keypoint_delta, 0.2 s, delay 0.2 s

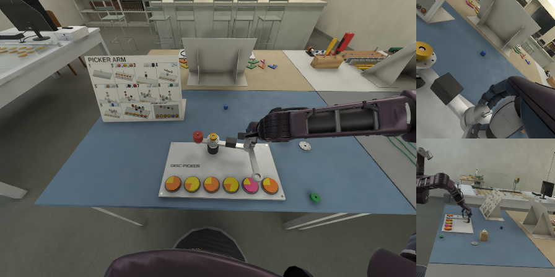R 156 408 317, 0 100 -1, 7 1 100, 27, tips 12 18 104, 21 57 105, 5 59 105, -8 36 47, -18 35 43. Base. Camera 512, 0 78 63, 100 0 0

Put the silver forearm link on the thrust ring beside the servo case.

R499500500499501486501501512t500492500i500509500m500509500r500500501l501499501 B500500500
